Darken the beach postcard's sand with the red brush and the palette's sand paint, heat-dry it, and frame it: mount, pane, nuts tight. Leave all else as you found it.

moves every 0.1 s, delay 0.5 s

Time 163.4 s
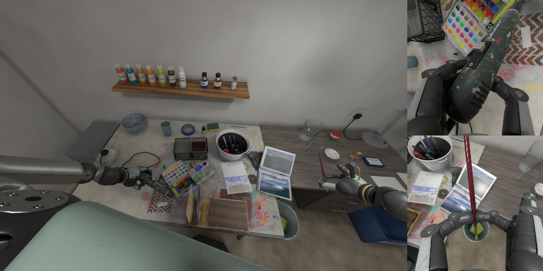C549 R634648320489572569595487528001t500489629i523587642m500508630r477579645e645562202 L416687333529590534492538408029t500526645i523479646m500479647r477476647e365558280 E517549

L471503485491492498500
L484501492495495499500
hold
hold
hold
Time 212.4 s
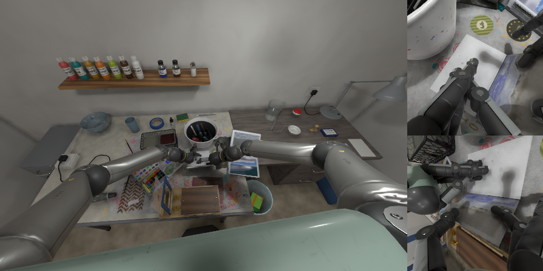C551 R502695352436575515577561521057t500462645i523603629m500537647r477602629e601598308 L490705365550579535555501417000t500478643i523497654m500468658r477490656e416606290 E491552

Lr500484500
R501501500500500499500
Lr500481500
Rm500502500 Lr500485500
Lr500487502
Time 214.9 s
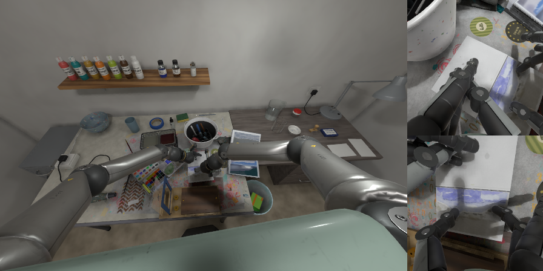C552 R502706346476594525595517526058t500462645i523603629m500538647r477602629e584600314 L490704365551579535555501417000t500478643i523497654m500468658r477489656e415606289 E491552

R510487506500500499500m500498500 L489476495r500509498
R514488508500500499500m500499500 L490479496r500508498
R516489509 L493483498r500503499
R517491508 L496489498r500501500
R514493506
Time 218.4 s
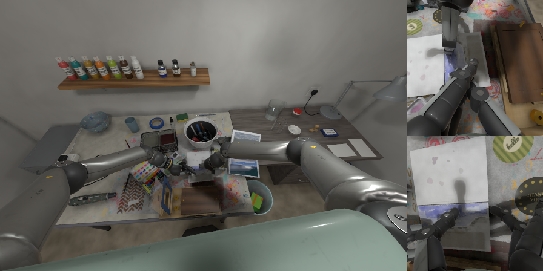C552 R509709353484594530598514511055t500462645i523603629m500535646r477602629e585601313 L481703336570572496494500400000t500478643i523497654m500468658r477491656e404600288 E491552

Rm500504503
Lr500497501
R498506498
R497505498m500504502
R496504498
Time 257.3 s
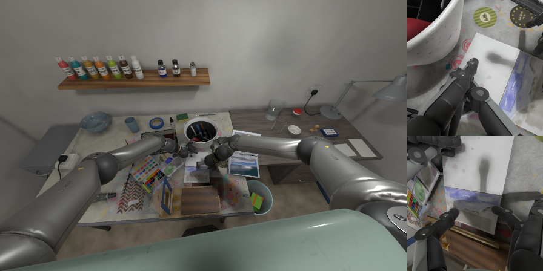C552 R502700348457590506590542513061t500460645i523601630m500539647r477600631e590598313 L483705371553582523539501408000t500478643i523497654m500468658r477491656e423601296 E491552

R496498499t500498500m500501500 Lr501495500
R496497500499500498500t500495500m500504500 Lr501495500
R497498500t500493500m500507500 Lr501495501
Rt500490500m500510500 Lr501497500
Rt500489500m500511500 Lr501497501
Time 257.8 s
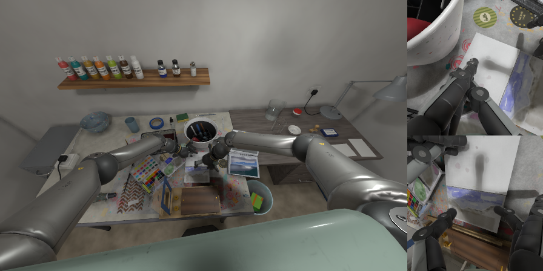C552 R500699348460592503591539514068t500456645i523601630m500542647r477600631e587597315 L483705371553582523539501408000t500478643i523497654m500468658r477491656e423601296 E491552

R500499499t500488500m500511500 Lr501497501
Rt500488500m500511500 Lr501499501
R501502500t500490500m500509500 Lr501497501
R501506500500500499500t500493500 Lr501497501
R501508499 Lr501497501
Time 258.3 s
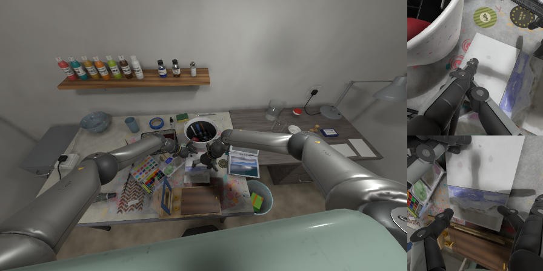C552 R498698348462593502592537514083t500449645i523601630m500550647r477600631e585597316 L483705371553582523539501408000t500478643i523497654m500468658r477490655e423601296 E491552

R500509499 Lr501497501
R500509500 Lr501496501
R499508500500500501500 Lr501496501
R498505499r500503497 Lr501496501
R497501498500500502500 Lr501496501
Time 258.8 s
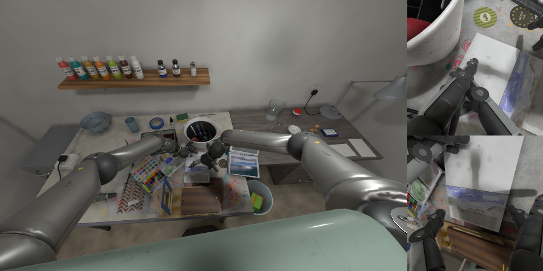C552 R498700348463593502592536514114t500434645i523601630m500565647r477600631e584598315 L483705371553582523539501408000t500478643i523497654m500468658r477491655e423601296 E491552

R496499499499500503500 Lr501496501
R496498499499500504500m500499500 Lr501496501
R498497499499500505500 Lr501495501
R500495499499500507500m500496501 Lr501494501
R501494499499500508500m500494502 Lr501494501
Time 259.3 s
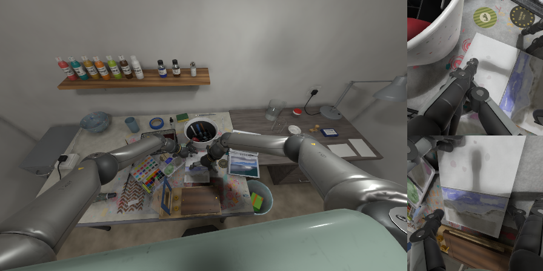C552 R498704348462593502592537514116t500432645i523601630m500566647r477600631e583599315 L483705371553582523539501408000t500478643i523497654m500468658r477491656e423601296 E491552

R502493500499500508500m500493502 Lr501494501
R502493500499500508500m500492502 Lr501495501
R501494500499500508500 Lr501495501
R501495500499500508500 Lr501495501
R501494500499500508500 Lr501495501
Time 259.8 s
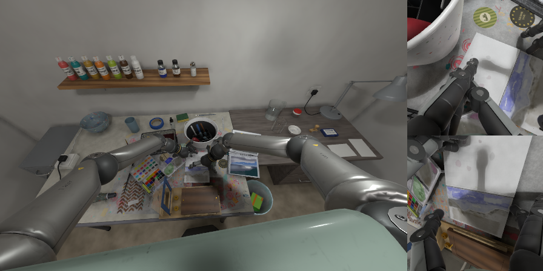C552 R497702347456590500589544513120t500432645i523601630m500570645r477600631e585600314 L483705371553582523539501408000t500478643i523497654m500468658r477491656e423601296 E491552

R501493500499500508500 Lr501495501
R500493500499500508500 Lr501495501
R500494500499500508500m500493502 Lr501495501
R500494499499499508500 Lr501495501
R500495499499499506500 Lr501495501
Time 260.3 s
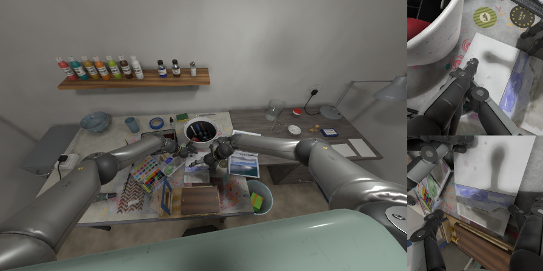C552 R498699348444583499582556512117t500432645i523601630m500567646r477600631e591600311 L483705371553582523539501408000t500478643i523497654m500468658r477491656e423601296 E491552

R501497500499500504500m500496502 Lr501495501
Rm500502500 Lr501495501
R501499500500500501500m500503499 Lr501495501
Rm500503499 Lr501495501
Lr501495501
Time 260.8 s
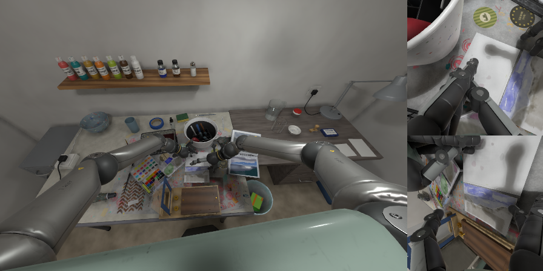C552 R498695348432573496572568511114t500432645i523601630m500564647r477600631e596601308 L483705371553582523539501408000t500478643i523497654m500468658r477491656e423601296 E491552

R500500499t500502499m500500499r500502498 Lr501495501
R501502499501501497500t500505500m500496500 Lr501495501
R504503500501501493500t500504500i500501499m500495501 Lr501495501
R506503500502500490500t500500499m500499500 Lr501495501
R507504501503500488500t500502500m500497500 Lr501495501
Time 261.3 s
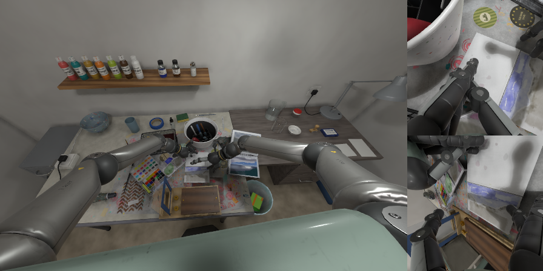C552 R499695348430571496570570511115t500432645i523601630m500565647r477600631e597601308 L483705371553582523539501408000t500478643i523497654m500468658r477491656e423601296 E491552

R507506501503500487500t500505500i500502498m500494500 Lr501495501
R507507500502500487500t500509500m500491500 Lr501495501
R507506501502501487500t500511500m500490500 Lr501495501
R507506501502501488500t500509500m500489500 Lr501495500
R506508500502500489500t500507500m500489500 Lr501495500
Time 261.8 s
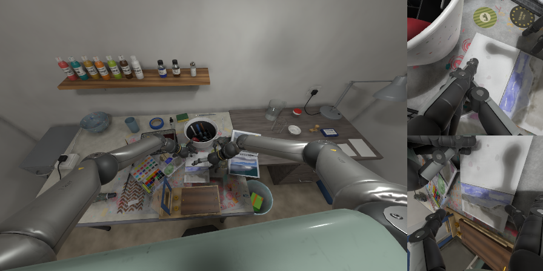C552 R502697348440580499579560512108t500436645i523601631m500561647r477599632e596599309 L483705371553582523539501408000t500478643i523497654m500468658r477491656e423601296 E491552

R506508500502500490500t500506500m500489500 Lr501495501
R505508500501500490500t500507500m500489500 Lr501493502
R505509500501500490500t500508500m500489500 Lr501493502
R504507500501500491500t500509500m500488500 Lr501496501
R504505501501500493500t500509500m500488500 Lr501497501
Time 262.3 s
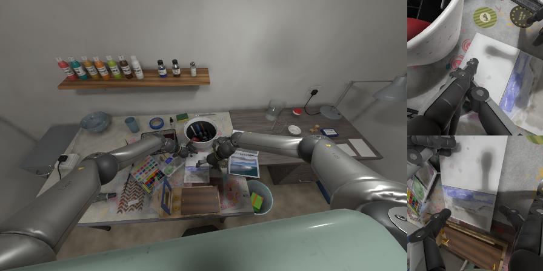C552 R506700349457590503590542513084t500447645i523600631m500548647r477599632e592597312 L483705371553582523539501408000t500478643i523497654m500468658r477491655e423601296 E491552

Rt500508500m500488500 Lr501497501
Rt500509500m500494500 Lr501497501
Rt500510500m500494500 Lr501496501
Rt500512500 Lr501496501
Rt500512500 Lr501496501
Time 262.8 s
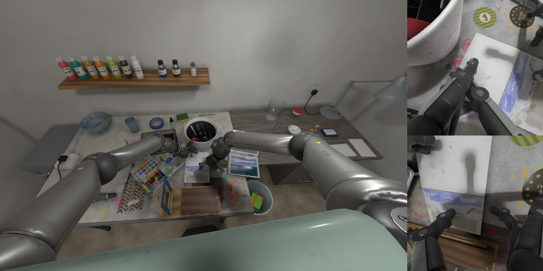C552 R509705349474597505596525514054t500458645i523600631m500530647r477599632e585597316 L483705371553582523539501408000t500478643i523497654m500468658r477490655e423601296 E491552

Rt500503499i500502498m500495498 Lr501496501
Rt500506498i500500499m500490496r500501499 Lr501496501
R500500499t500503500i500502498m500501500r500503497 Lr501494501
R499502499500500499500t500501500m500501501 Lr501496500
R499504499t500505499i500502498m500495499r500502498 Lr501496500
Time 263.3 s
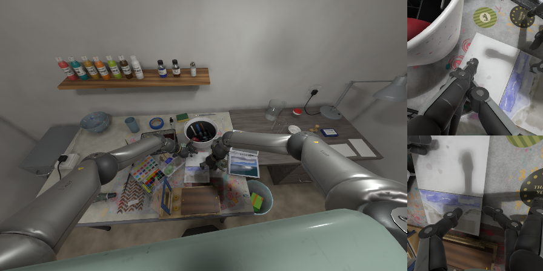C552 R509705349475597505596524514033t500470645i523600631m500521647r477599632e584597316 L483705371553582523539501408000t500478643i523497654m500468658r477491656e423601296 E491552

R498505499500500498500t500502500i500504496m500503501r500504497 Lr501495500
R498505499501500498500t500502500i500504497m500499500 Lr501497501
R496503499t500501501m500505502 Lr501495501
R496501499m500503501 Lr501494502
R496499499500500501500i500502498m500503500 Lr501498501
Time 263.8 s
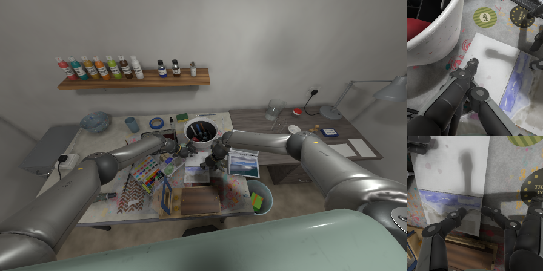C552 R509706349476597505596523514023t500476644i523599633m500516646r477599633e583598316 L483705371553582523539501408000t500478643i523497654m500468658r477491655e423601296 E491552

R497498499499500503500m500502500 Lr501498501
R498498500499500504500 Lr501497501
R499497500500500504500 Lr501496501
R500496500500500505500 Lr501495501
R500495500499500505500m500497500 Lr501496500
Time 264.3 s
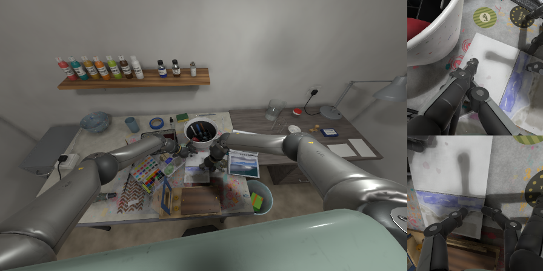C552 R507707349477597506597522514024t500478645i523602630m500520647r477602629e581599316 L483705371553582523539501408000t500478643i523497654m500468658r477490656e423601296 E491552

R500496500499500505500 Lr501496500
R501496500499500505500m500496499 Lr501495501
R501496499499500505500 Lr501496501
R500496499500500505500m500496499 Lr501497501
R500497499500500504500 Lr501496501
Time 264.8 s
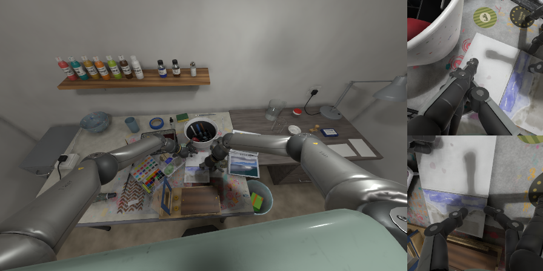C552 R507706349470595504595529514026t500478645i523603629m500522647r477602629e585598315 L483705371553582523539501408000t500478643i523497654m500468658r477491656e423601296 E491552

R500497499m500499500 Lr501496501
R500498500500500501500m500501500 Lr501496501
Lr501496501
Lr501496501
Rm500501500 Lr501496501
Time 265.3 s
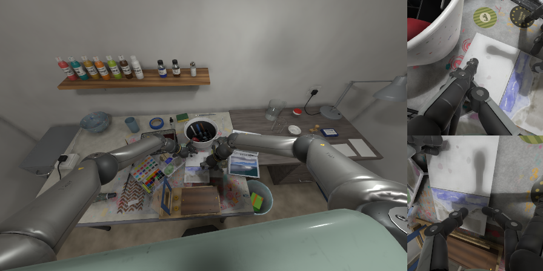C552 R507704349462592503592538514022t500478645i523603629m500519646r477602629e590598313 L483705371553582523539501408000t500478643i523497654m500468658r477491655e423601296 E491552

Rt500499500m500502500 Lr501496501
R498499499502500496500t500495500m500505500 Lr501496501
R495500498504501492500t500498500m500502500 Lr501496501
R493501498504501489500t500496500m500504500 Lr501495501
R494503498504501488500t500494500m500506500 Lr501494501
R496505499504500490500t500491500m500509500 Lr501494501
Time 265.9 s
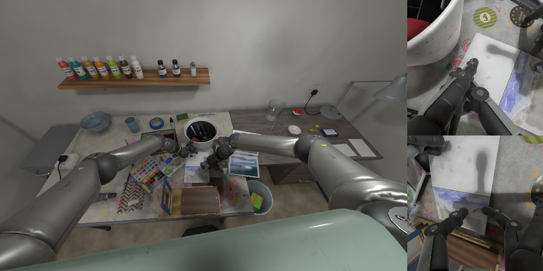C552 R507704349461592503591538514024t500478645i523603629m500520646r477602629e590598313 L483705371553582523539501408000t500478643i523497654m500468658r477491656e423601296 E491552

R498507499502500493500t500489500m500511500 Lr501494501
R500507500501500495500t500491500 Lr501495501
R500505500501500496500 Lr501495500
R500502499 Lr501495500
R499500499 Lr501495500
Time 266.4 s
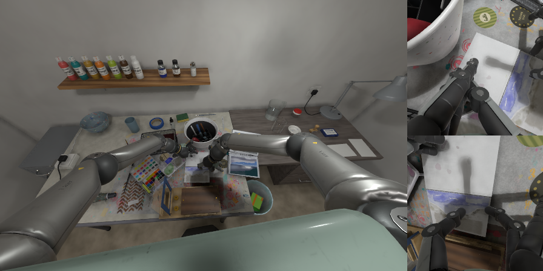C552 R505705348476597510596522515036t500473645i523603629m500526647r477602629e584598315 L483705371553582523539501408000t500478643i523497654m500468658r477491656e423601296 E491552

R499500499 Lr501494501
R498500499 Lr501492502
R497500499 Lr501492502
R497500499 Lr501493502
R497499499 Lr501494502
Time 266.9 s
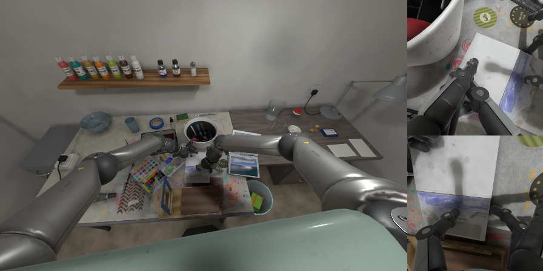C552 R505707348483598512598515515055t500463645i523603629m500535646r477602629e578599316 L483705371553582523539501408000t500478643i523497654m500468658r477490655e423601296 E491552

R497499499 Lr501495502
R497498500 Lr501498501
Lr501498500
Rm500498500 Lr501497500
Lr501496501
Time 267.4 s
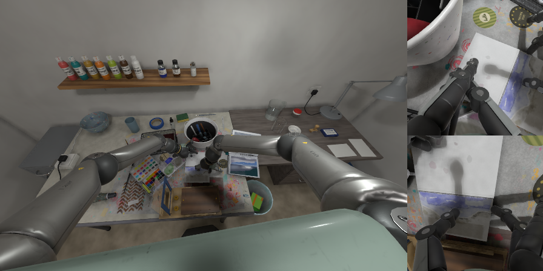C552 R503708348483598512598515515056t500463645i523603629m500536647r477602629e577599317 L483705371553582523539501408000t500478643i523497654m500468658r477489655e423601296 E491552

Lr501496501
Rm500497500 Lr501496501
Lr501495501
R499500499 Lr501496501
Rm500497500 Lr501496501
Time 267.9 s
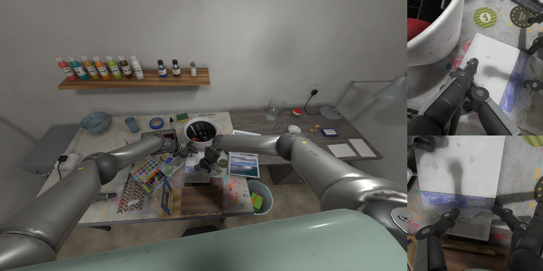C552 R503707348483598512598515515057t500463645i523603629m500537647r477602629e576599317 L483705371553582523539501408000t500478643i523497654m500468658r477491655e423601296 E491552

R498500499 Lr501495501
R499499499 Lr501497500
R499498499m500496500 Lr501497500
R499497500 Lr501495501
R499497500 Lr501496501
R500496500 Lr502495501
R500496500m500495500 Lr502496501
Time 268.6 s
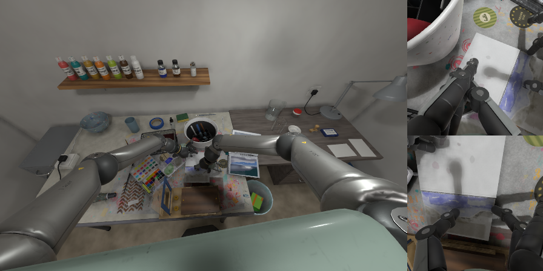C552 R502707348483598512598515515057t500463645i523603629m500537647r477602629e576599317 L483705371553582523539501408000t500478643i523497654m500468658r477491656e423601296 E491552

R500496500m500494499 Lr502496501
R499497499 Lr502496501
R499498499 Lr502496500
Lr502496500
Lr502496500
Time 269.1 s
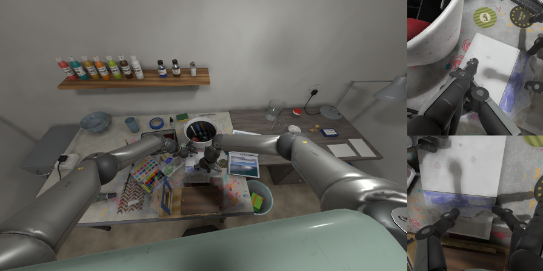C552 R502706348483598512598515515057t500463645i523603629m500538647r477602629e576599317 L483705371553582523539501408000t500478643i523497654m500468658r477491655e423601296 E491552

Lr502496501
Rm500494499 Lr502494502
Lr502494502
L500506495r502496501
L500507496r502497501
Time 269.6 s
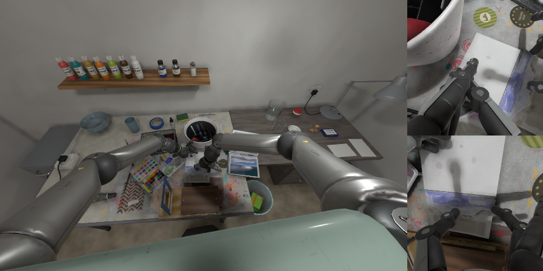C552 R502705348483598512598515515056t500463645i523603629m500537647r477602629e577598317 L483705371553582523539501408000t500478643i523497654m500468658r477491655e423601296 E491552

L500508495r502497501
R499499500 L501509495r502497501
Rm500497500 L501510494r502495501
Rm500498500 L501511494r502496500
R498500500 Lr502496500
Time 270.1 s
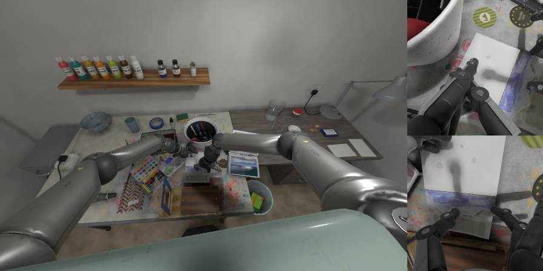C552 R502705348483598512598515515054t500463645i523603629m500535646r477602629e577598317 L483705371553582523539501408000t500478643i523497654m500468658r477490655e423601296 E491552

Rm500498500 Lr502494501
R498499500 Lr502496501
Lr502497501
Lr502496501
Lr502496501
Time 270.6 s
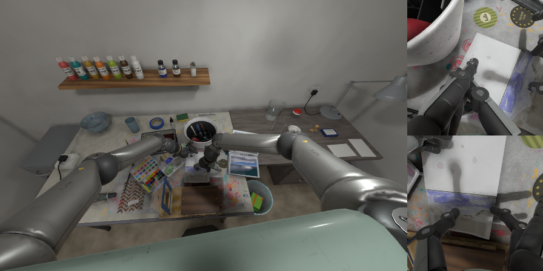C552 R502704348483598512598515515054t500463645i523603629m500534646r477602629e577598318 L483705371553582524539502408000t500478643i523497654m500468658r477492655e423601297 E491552

Lr502496501
Rm500497499 Lr502496501
Lr502496501
R499499500500500501500 Lr502496501
R498498500500500502500 Lr502496501
R498497500499500503500 Lr502496501
R498497499 Lr502496501
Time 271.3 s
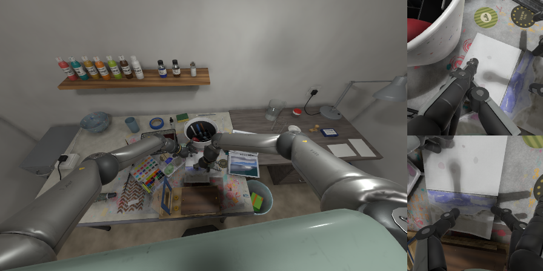C552 R501704348483598512598515515056t500463645i523603629m500536647r477602629e576598318 L483705371552582524539502408000t500478643i523497654m500468658r477492655e423601297 E491552

Rm500494500 Lr502496501
R500500500m500500501 Lr502496501
Rm500502501 Lr502496501
R501500500500500501500 Lr502496501
Lr502496501
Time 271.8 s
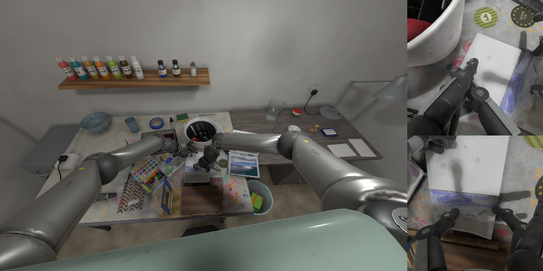C552 R500703348480597511597518515056t500463645i523603629m500536646r477602629e577598318 L483705371552582524539502408000t500478643i523497654m500468658r477492655e423601297 E491552

Lr502496502
Rm500501500 Lr502496502
Rt500494501i500496503m500506501r500496503 Lr502494502
Rt500482503i500487509m500516502r500487509 Lr502493501
Rt500473502i500478514m500530501r500479514 Lr502493501
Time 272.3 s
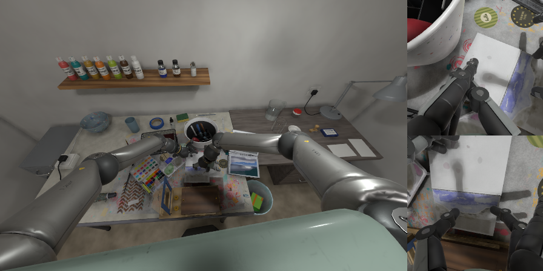C552 R500703348480597511597519515055t500463645i523603629m500535647r477602629e578598318 L483705371553582524539502408000t500478643i523497654m500468658r477492655e424601297 E491552

Rt500469499i500477513m500530499r500477513 Lr502493501
Rt500479498i500483509m500519498r500483509 Lr502493501
Rt500488498m500511498 Lr502493502
Rt500491498 Lr502493502
Rt500495498m500503499 Lr502492502
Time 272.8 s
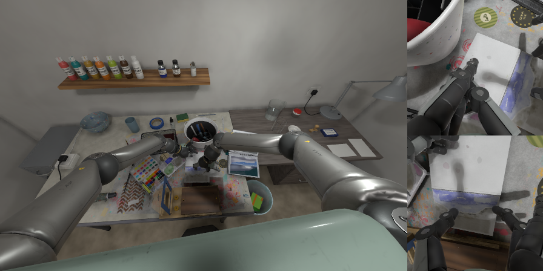C552 R500703348479597511597519515075t500453647i523594635m500546649r477594635e578598318 L483705371552582524539502408000t500478643i523497654m500468658r477492655e424601297 E491552

Rt500499498i500497500m500499499r500498500 Lr502491502
R505499499499499504500t500505499i500494500m500495500r500494500 Lr502495501
R511499497497497508500t500508500i500492500m500492500r500492500 Lr502497500
R517499496495496512500t500510500i500491500m500490500r500490500 Lr502491501
R519499495493496515500t500510500i500490500m500490500r500490500 Lr502490501
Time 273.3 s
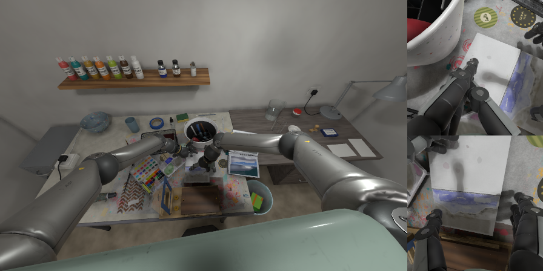C552 R500703348479597511597519515126t500425646i523574646m500574647r477574646e578598318 L483705371552582524539502408000t500478643i523497654m500468658r477492656e424601297 E491552

R515500496493496516500t500508500i500490500m500490500r500490500 Lr502489501
R508502498493496516500t500506500i500489500m500490500r500490500 Lr502489501
R502503500494497513500t500506500i500489500m500489500r500489500 Lr502488501
R498503501496498510500t500506499i500489500m500489500r500489500 Lr502488501
Rt500507499i500489500m500489500r500489500 Lr502488501
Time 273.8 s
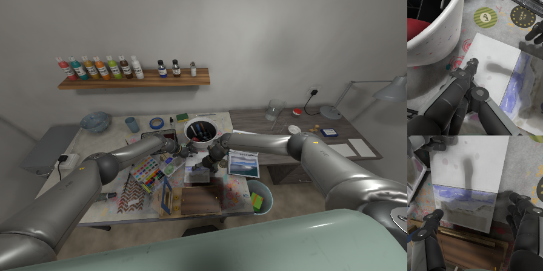C552 R505703346466594504593533517111t500435645i523563647m500563647r477563647e590597314 L483705371553582524539502408000t500478643i523497654m500468658r477494655e424601297 E491552

Rt500508500i500488500m500489500r500489500 Lr502488500
Rt500509500i500495500m500495500r500495500 Lr502487500
R500500500500500500500t500510500i500495500m500495500r500495500 Lr502487500
Rt500510500i500497500m500496500r500496500 Lr502487500
Rt500510500i500497500 Lr502486499
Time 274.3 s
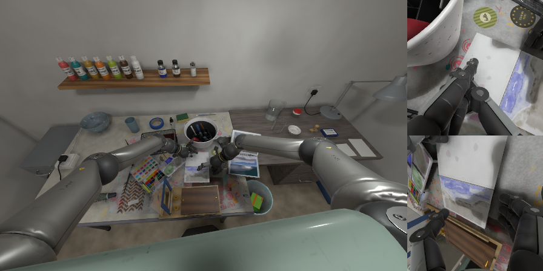C552 R507703346446584493582554518088t500443646i523548647m500549647r477549647e593599311 L483705371553582524539502408000t500478643i523497654m500468658r477493655e423601297 E491552

Rt500501500i500497500 Lr502484499
Rt500505499i500495499m500495499r500495499 Lr502487499
Rt500502500i500499500m500499500r500499500 Lr502486500
Rt500503500i500499500m500499500r500499500 Lr502487502
R499500500t500502500i500502500m500502500r500502500 Lr502488503
